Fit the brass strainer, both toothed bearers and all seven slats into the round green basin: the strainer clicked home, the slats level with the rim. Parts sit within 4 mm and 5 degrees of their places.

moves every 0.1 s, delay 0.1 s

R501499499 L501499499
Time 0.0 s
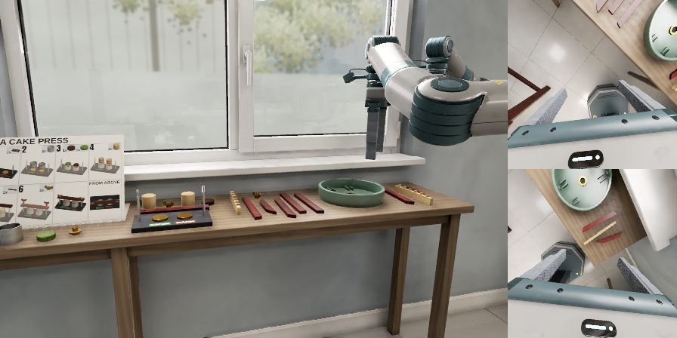C512 R664528569499600500545500589128e728498609 L585542481499600500545500589128e587508403

B501502498
B504506493
B509513485
B513519477
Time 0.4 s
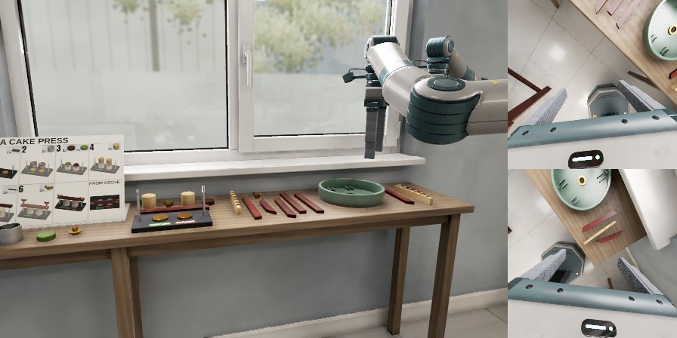C512 R665528569499600500546501589128e729498608 L584541483499600500546501589128e586508404

B518525470
B522531464
B526536458
B529540452
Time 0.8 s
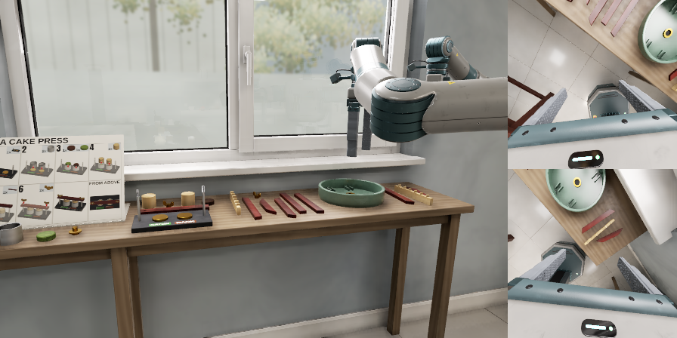C512 R664528569499600500555501584128e732498602 L575541491499600500555501584128e571508412

B532544446
B535548442
B538551438
R499499498 B540553435
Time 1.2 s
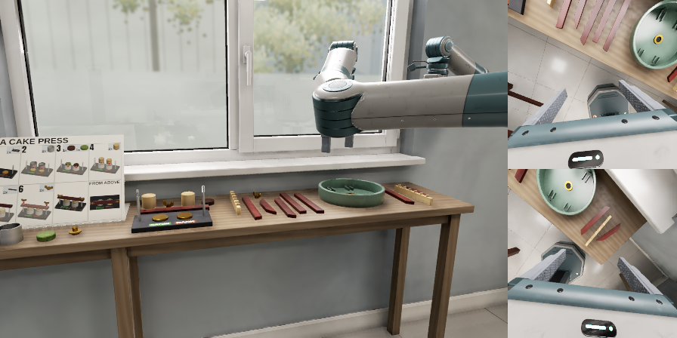C512 R664528568499600500568501573128e736498591 L563541507499600500568501573128e547508429

B541555433
B542556432
B543556431
B542556432
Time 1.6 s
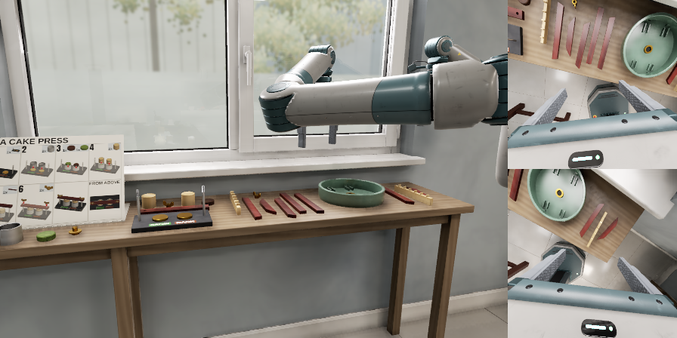C512 R664528568499600500582500558128e739498575 L552541528499600500582500558128e521508455

B541555433
B540553435
B538551437
B536548441
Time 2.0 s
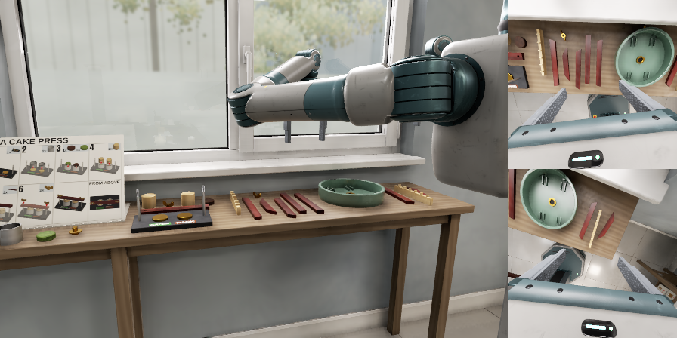C512 R663528568499600500592500540128e739498559 L546542552499600500592500540128e501508487

B533545446
L500499499 B530541451
B526536456
B522531462
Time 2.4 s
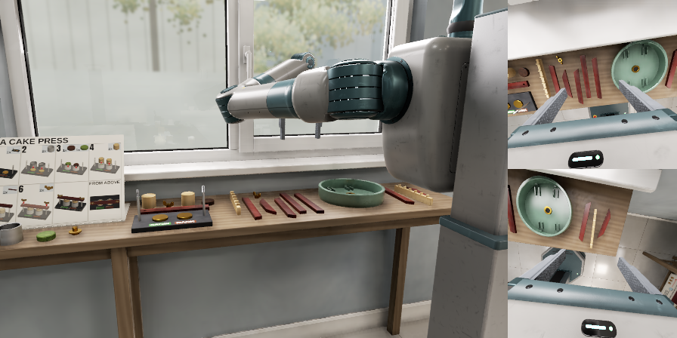C512 R663528568500600500597500525128e736498547 L545542571500600500597500525128e489508515

B518526469
B514520476
B510514483
B505508491
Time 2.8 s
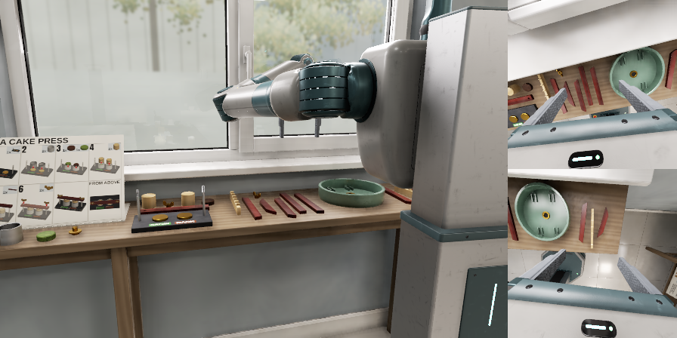C512 R663528568500600500599500516128e734498540 L546542582500600500599500516128e485508533

hold
hold
hold
hold
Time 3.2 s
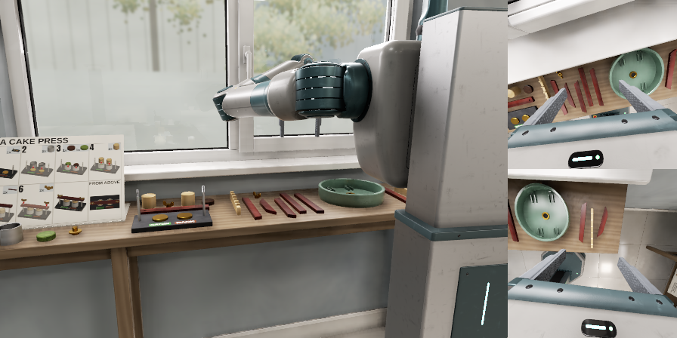C512 R663528568499600501599500515128e733498538 L546541582499600500599501515128e484508536

hold
hold
hold
hold
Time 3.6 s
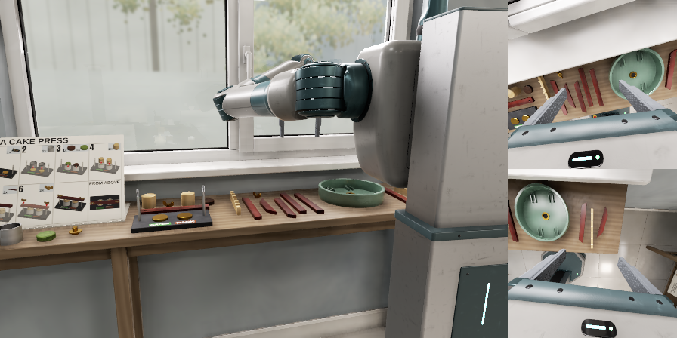C512 R663528568499600500599500515128e733498539 L546542583499600500599501515128e484508536

L492499495e491494495
L483500491e481488489
L466498481e461476475
L452496472500501500500
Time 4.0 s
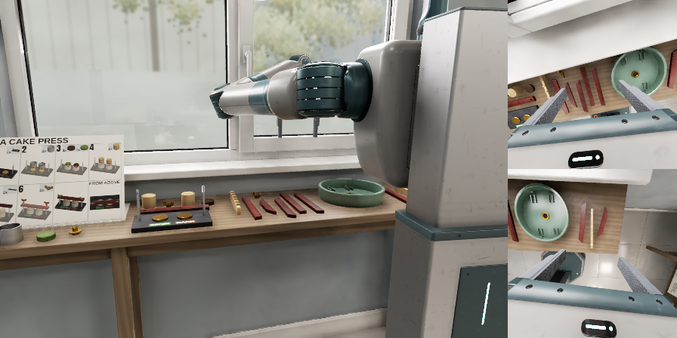C512 R663528568499600500599501515128e733498539 L543542581499600500599501515128e481506534

Re499501502 L440497466e440460450
L434501463500501499496e441461443
L430503463500501499500e443474438
L430504462499501499497e450496439
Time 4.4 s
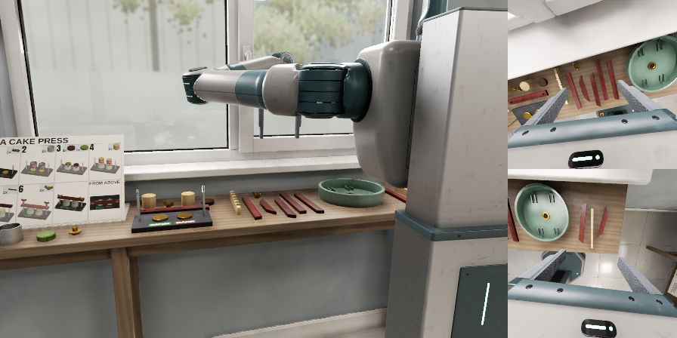C512 R663528568499600500599501515128e733498539 L523542570499600501599501514124e463494519

L432504462e458504442
L433505461499501500497e462507440
L434504460e466506438
L433502459500501501495
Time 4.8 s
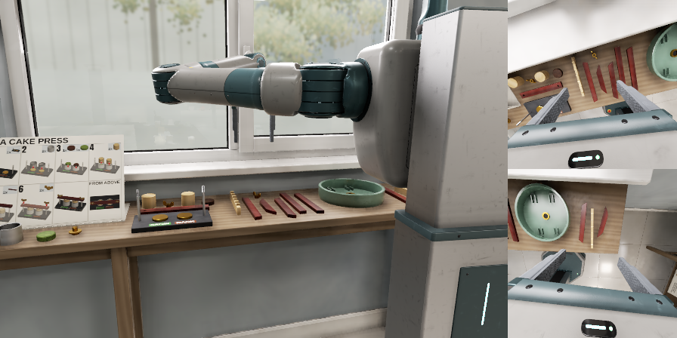C512 R663528568499600500599501515128e733498539 L499543557500600501599500513118e446494497

L433502461500501501500
L433504462500501501495
L434506463499501500500
L434509462499501500493
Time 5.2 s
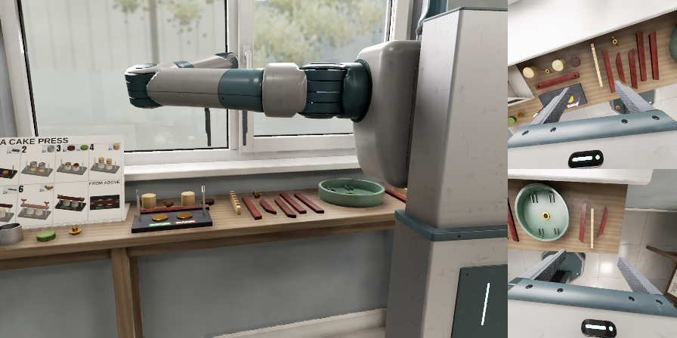C512 R663528568499600500599500515128e733498539 L476545543500600501599500511108e436496473

L435511462
L435512461500501501493
L432511461
L430510461500501501492
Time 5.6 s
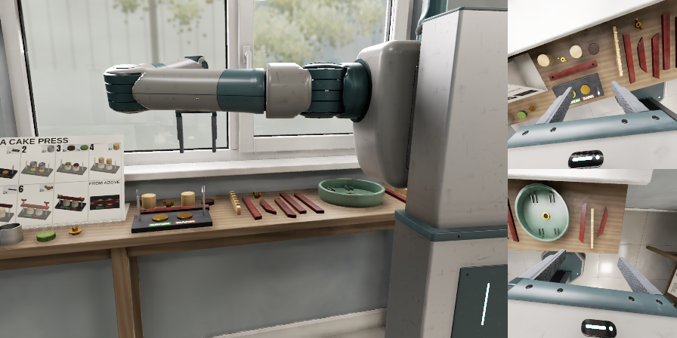C512 R663528568499600500599500515128e733498539 L453549530500600501600500510094e433498452

L429509462
L431510463500501501490
L432513465
L432517466500501501490
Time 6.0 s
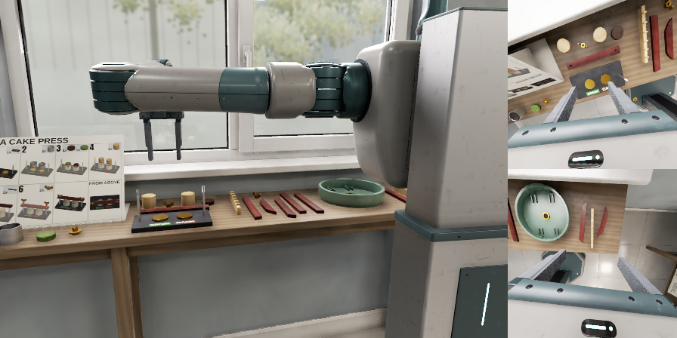C512 R663528568499600500599500515128e733498539 L429553517501600501600499509076e433498435

L433519465500501501500
L434520464500501501488e502502481
L437520463e501502486
L438521463500501501489e501502491
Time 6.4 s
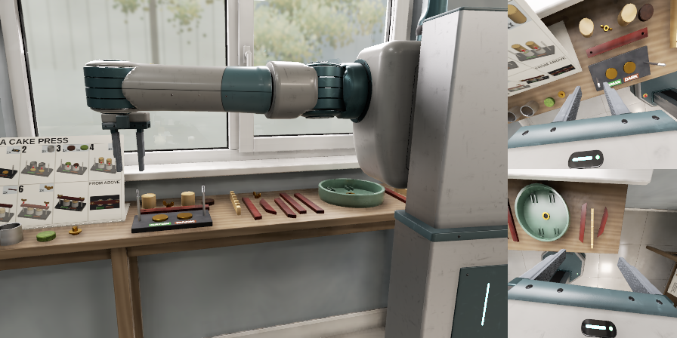C512 R663528568500600500599500515128e733498539 L406560505501600500600499507054e434497426

L437521464e500501497
L438524464500501502492e499502502
L444528469
L453533476500501502497
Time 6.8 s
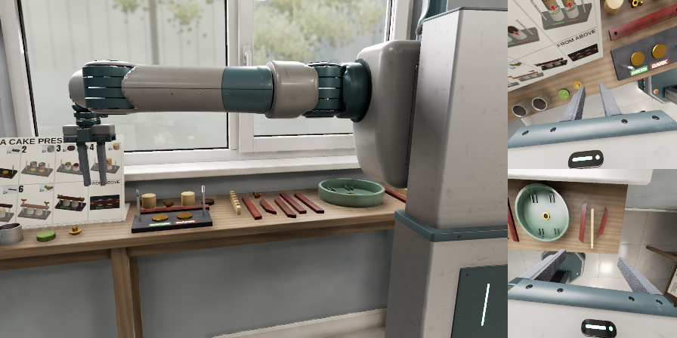C512 R663528568500600501599500515128e733498539 L384568492501600501600499506035e434498424

L466538483
L478540489
L489536494
L496528498
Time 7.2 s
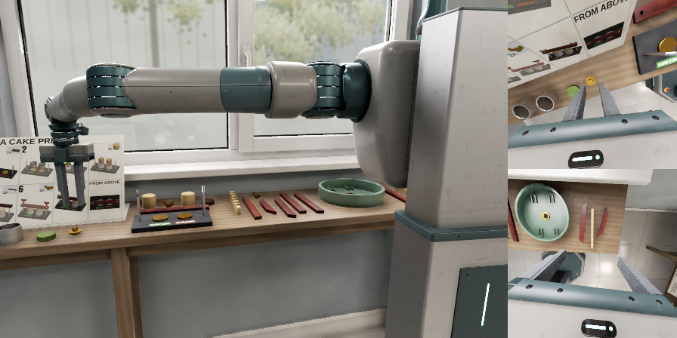C512 R663528568500600500599500515128e733498539 L372581486501600500600499505032e433499428

L499517500
hold
hold
hold
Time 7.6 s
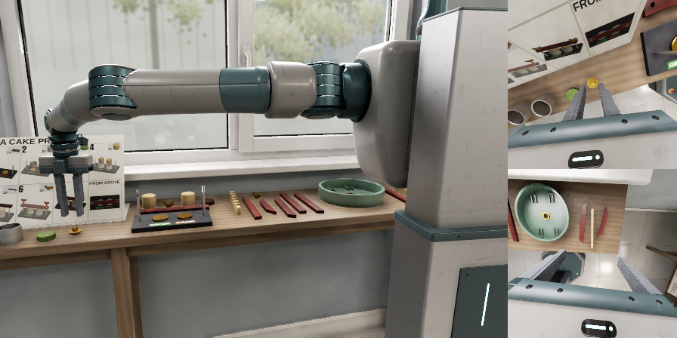C512 R663528568500600500599500515128e733498539 L371587486500600500600500506032e433500431

hold
hold
hold
L502497499
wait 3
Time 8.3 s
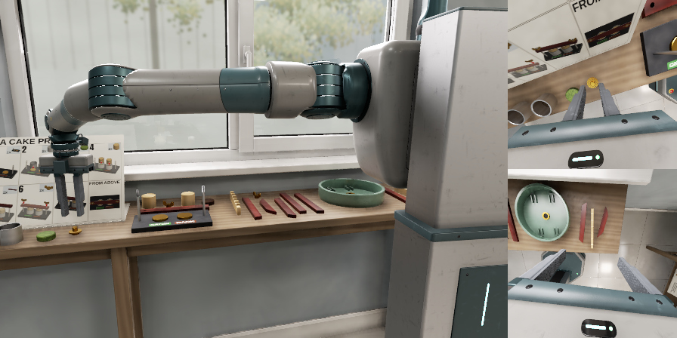C512 R663528568500600500599500515128e733498539 L372587486500600500600500505032e433500430

hold
L503508499
L505517498
L505525498
L504526497
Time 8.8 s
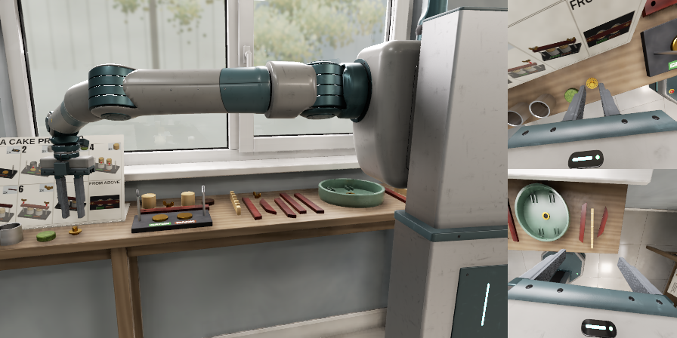C512 R663528568500600500599500515128e733498539 L372590486499600500600500506032e433500430

L503520498
L502513498
L502506499501500500500
hold
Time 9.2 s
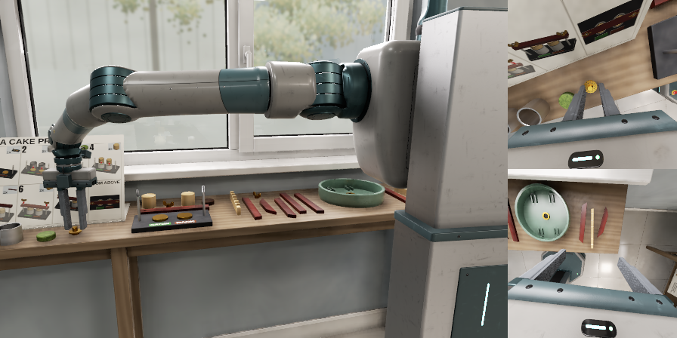C512 R663528568500600500599500515128e733498539 L373598486500600500600500506032e433502432

hold
hold
L501499499500500500468
hold
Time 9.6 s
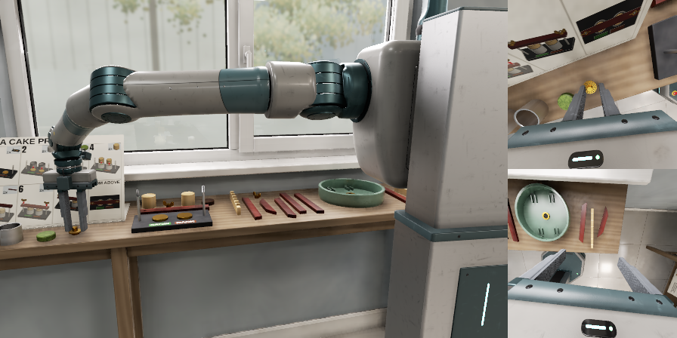C512 R663528568500600500599500515128e733498539 L373598485500600501600500506032e433502432

hold
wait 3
L500497500
L500492499
L500483499
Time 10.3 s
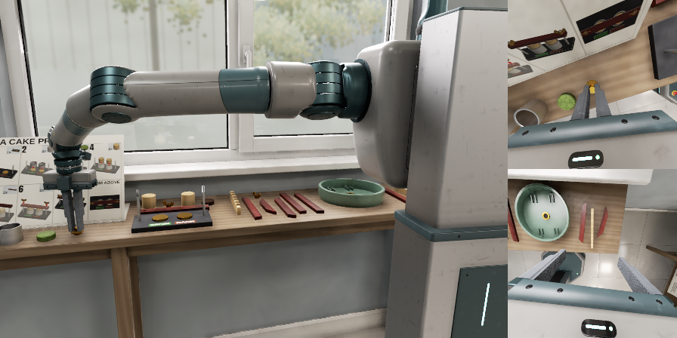C512 R663528568500600500599500515128e733498539 L373598485500600501600500506012e433502432

L501471499
L502461499
L501463499
L501472499
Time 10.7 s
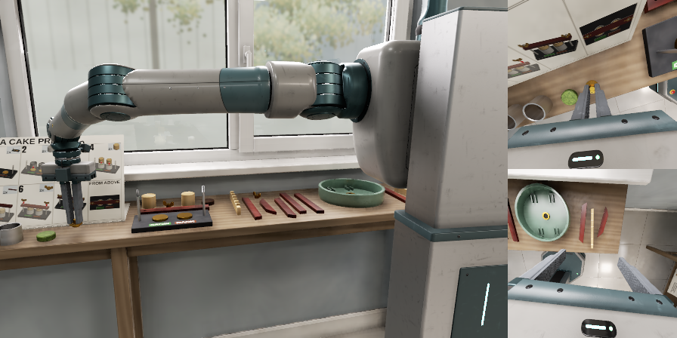C512 R663528568500600500599500515128e733498539 L373591485500600501600500506012e433500429

L500484500
L500492500
hold
hold
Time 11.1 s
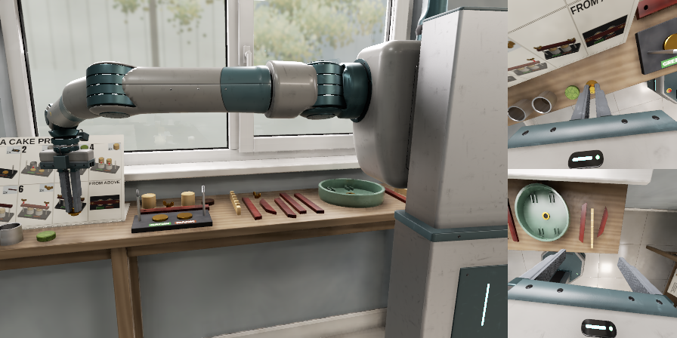C512 R663528568500600500599500515128e733498539 L373584485500600501600500506012e434499428

hold
R501508501500499500493e501499498 L505491499
R500518503500499500473e505497495 L511484499
R500536507500498500500e508497492 L529478503e502497480
R499552510500497501477e509499491 L548478508e505498474
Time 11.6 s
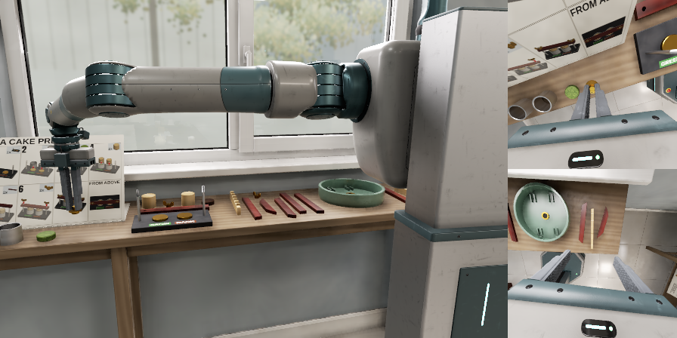C512 R663530569500600500599500516101e734498538 L374582485500600501600500506012e434499426

R498566512500495501500e506510494 L564484513e505500473
R497572514501495501477 L574490515e506498475
R495575515501494500500 L579497516e505498480
R494576516501495500480 L582500514
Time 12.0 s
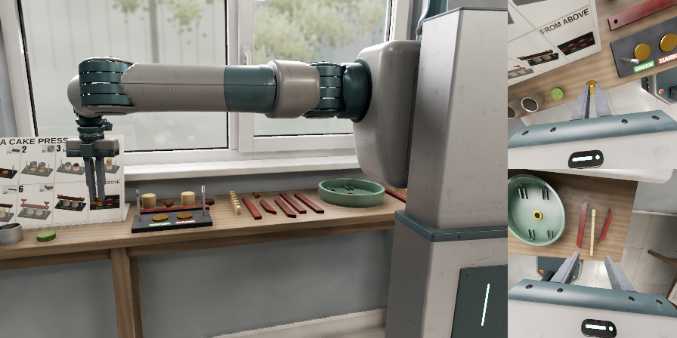C512 R662551573500600500598500520055e736500536 L393576489498600501600501506012e436498416

R494572515501495500500 L582502512
R495566512501495501493 L581502510
R496552509501496501500 L579501510
R497536506 L578500510
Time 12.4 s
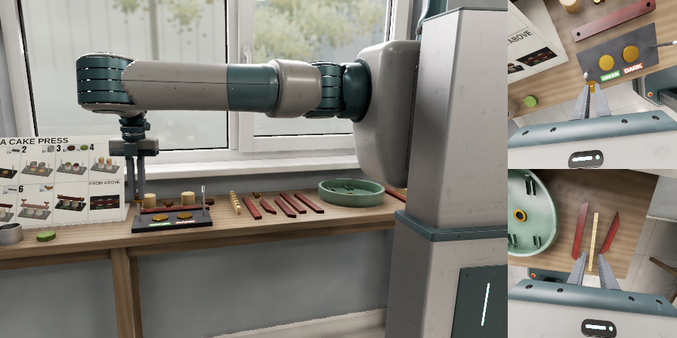C512 R659576578500600500597500526028e733511538 L420577495498600501600501506012e437496412

R498519503 L578499511e495505514
R500508501501499500500 L579499512
L581499513
L583499512
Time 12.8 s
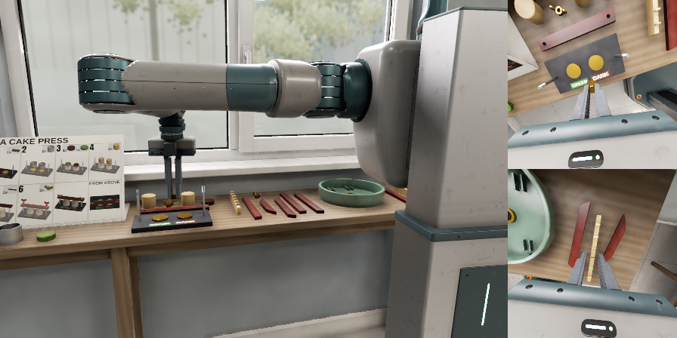C512 R658585580499600500596500529028e732515538 L450577500499600501600501506012e436497418

L583499514
L582499516
L581499520500499499500
L579499524500498499500
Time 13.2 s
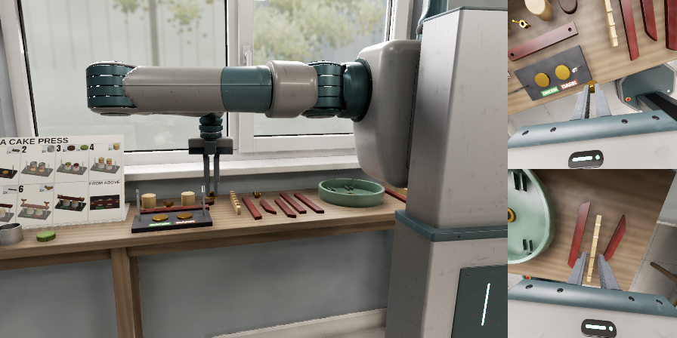C512 R659585580499600500596500529028e732515538 L474577504499600501600501506012e433499430

L576497530500497499500e506513597
L573496535500497499500e514512601
L571496539500496499500e523508603
L571497540500496499500
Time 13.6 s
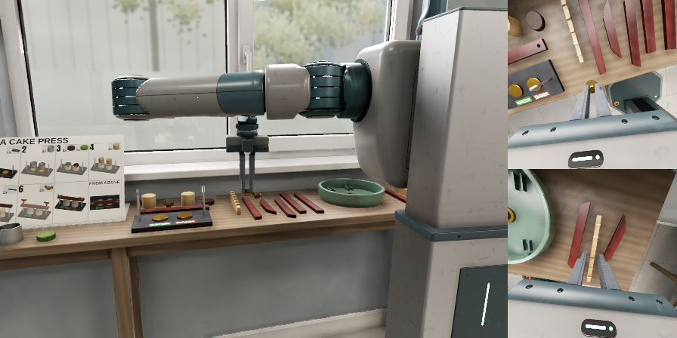C512 R659585580500600500596500529028e732516538 L500576515499600501600501509012e434504462

L569498541500496499500
L567498541500496499500
L566500540501495499500
L565501540501495500500
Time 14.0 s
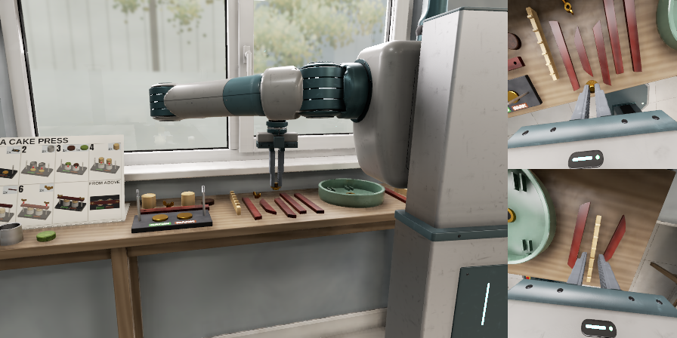C512 R659585580499600500596500529028e732516538 L524576529499600500599501514012e446507496

L566500542501495500500
L566498544501496500500e561501563
L567497545501496499500
L567496544501496499500
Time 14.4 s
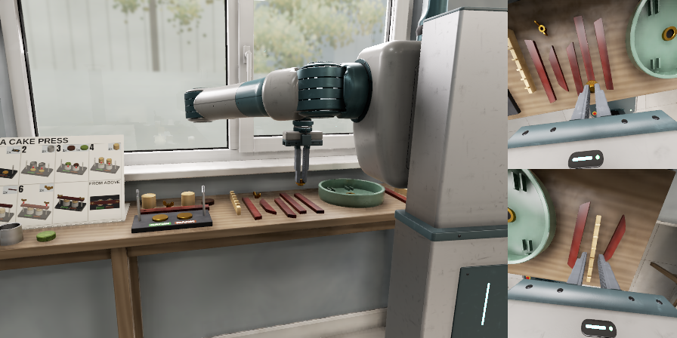C512 R659585580499600501596500529028e732516538 L546576544499600500598501520012e465509521

L567495544501495499500
L567495543501495499500
L566498542501496499500
L563503540501496499500
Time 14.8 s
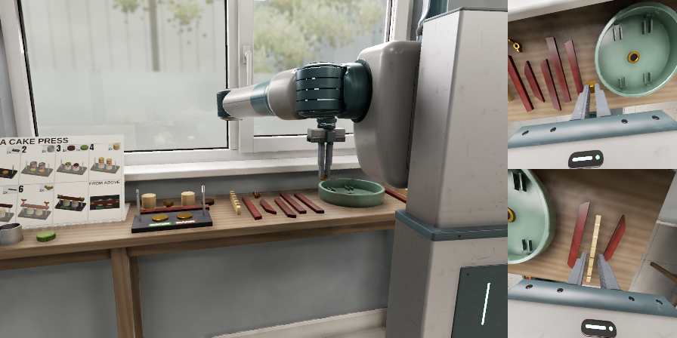C512 R659585580499600501596500529028e732516538 L569575560499600499597501525012e488509538

L557511536502496499500e561506522
L549520531502496500500e554509516
L538528523
L527533515
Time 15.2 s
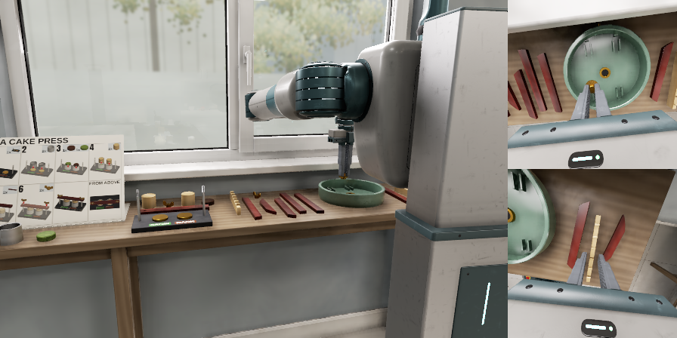C512 R659585580499600501596501529028e732515538 L590578573499600499595501530012e510511546

L514532508
L505527504501500499500
L500517501
hold
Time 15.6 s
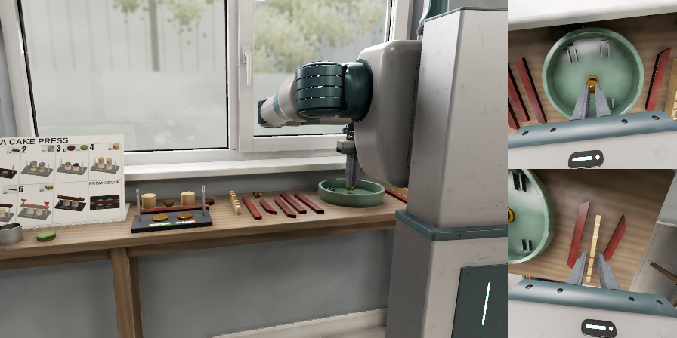C512 R659585580499600500596501529028e732515538 L597589577499600500595501531012e518517548

hold
hold
hold
hold
hold
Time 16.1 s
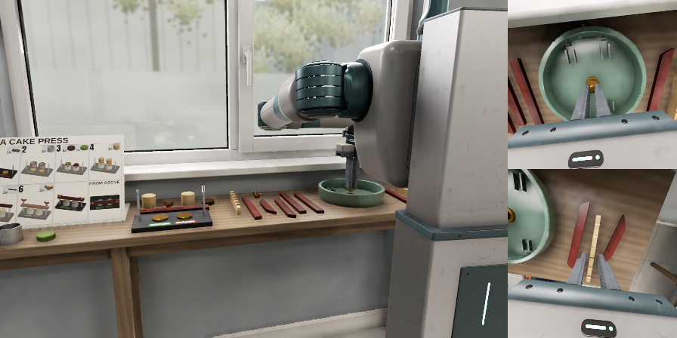C512 R659585580499600500596501529028e732515538 L598591578499600500595500531012e518518547

hold
R498498498 L498499498
hold
L498500498
hold
L499499499
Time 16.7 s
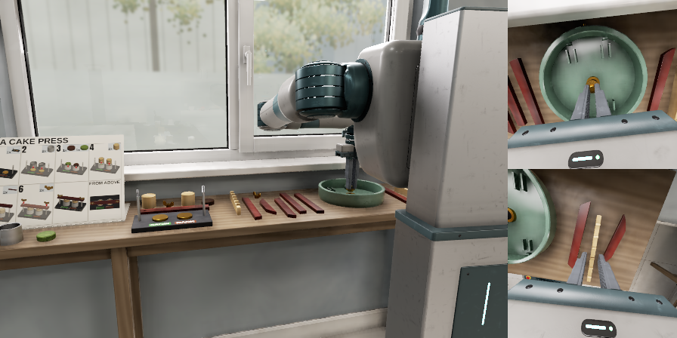C512 R659585580499600501596501529028e732515538 L597591577499600500595500531012e518518547

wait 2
R500508498 L500502500
R501517498 L500505501
R501525497 L501508501
R501526498 L501508501
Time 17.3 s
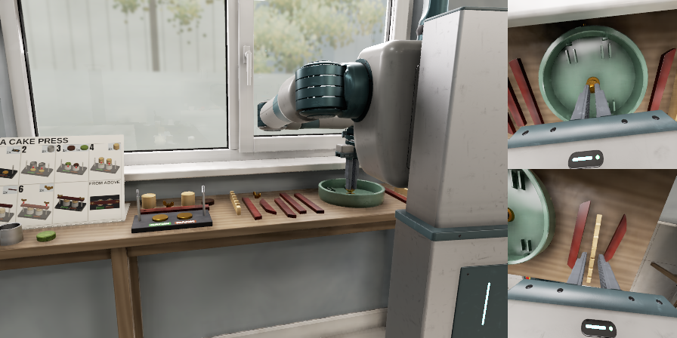C512 R659588579499600500596500529028e732516538 L597592578499600500595500531012e518519547

R500521498 L500509500
R499514499 L499509499
R499507499 L499508499
L499507499
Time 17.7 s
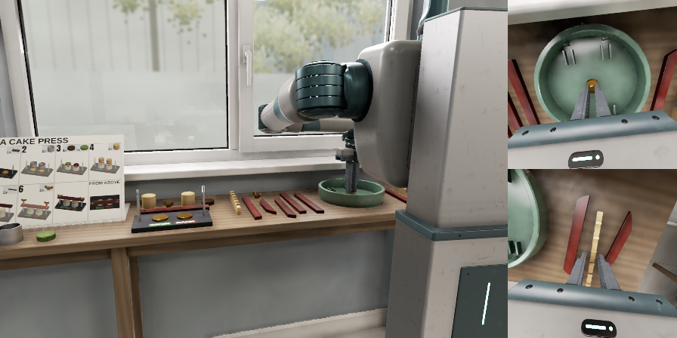C512 R659596579499600500596501529028e732520537 L598596578499600500595500531013e519521547

hold
hold
R499499500500500500472
hold
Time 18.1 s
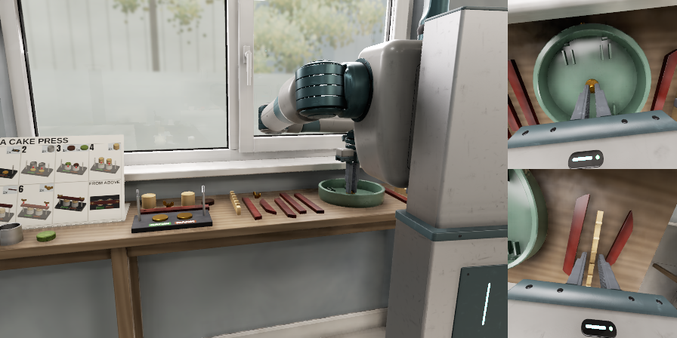C512 R659596579499600501596501529028e732520537 L598596578500600501595500531012e519521547

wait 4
R499498499
R499493499
R499485500
R500473500
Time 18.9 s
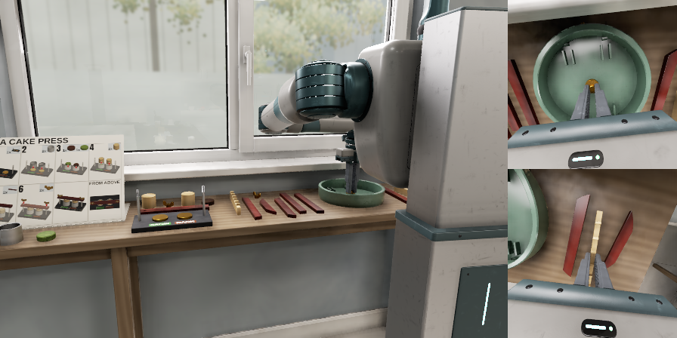C512 R659596579499600501596501529011e732520537 L598596578500600501595500531012e519521547

R500464500
R500465500e501482503
R500473500
R500484500
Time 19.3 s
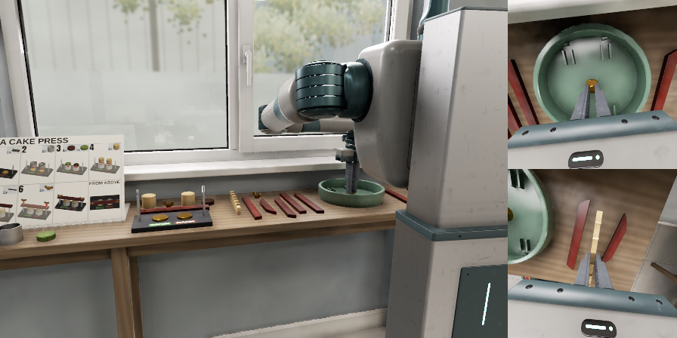C512 R659585579499600501596501529011e733514538 L598596578500600501595500531012e519521547

hold
hold
hold
hold
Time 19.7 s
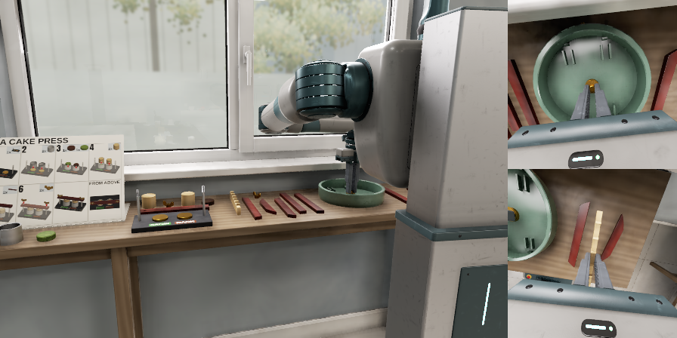C512 R659582579499600501596501529011e733513538 L598596578500600501595500531012e519521547

hold
L498503498
L498499498
hold
L498498498
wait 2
